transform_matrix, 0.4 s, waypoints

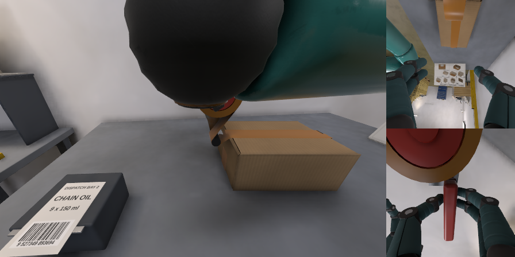R 519 11 1073, 100 7 -5, -8 81 -57, 16, tips 0 -18 145, 12 16 147, -12 14 145. L 528 -105 1202, -6 -57 -82, 100 -2 -6, 86, tips 0 53 145, 12 -50 146, -12 -51 146. Base. Head 0 26. Camera 200 0 1071, 90 0 -44, 0 -100 0
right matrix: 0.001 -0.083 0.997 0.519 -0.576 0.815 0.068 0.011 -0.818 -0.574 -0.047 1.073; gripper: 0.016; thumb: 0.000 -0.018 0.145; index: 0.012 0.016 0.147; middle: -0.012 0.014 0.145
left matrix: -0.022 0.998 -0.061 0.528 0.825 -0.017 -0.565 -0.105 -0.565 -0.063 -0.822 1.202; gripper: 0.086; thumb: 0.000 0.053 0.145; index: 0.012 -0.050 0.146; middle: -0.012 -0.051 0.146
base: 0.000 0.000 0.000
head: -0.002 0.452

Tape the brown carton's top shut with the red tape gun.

right matrix: 0.001 -0.090 0.996 0.519 -0.834 0.549 0.050 0.071 -0.551 -0.831 -0.075 1.043; gripper: 0.002; thumb: 0.000 0.002 0.135; index: 0.012 -0.004 0.138; middle: -0.012 -0.005 0.136
left matrix: -0.023 0.998 -0.062 0.528 0.824 -0.017 -0.566 -0.105 -0.566 -0.064 -0.822 1.200; thumb: 0.000 0.052 0.145; index: 0.012 -0.051 0.147
head: 0.006 0.450
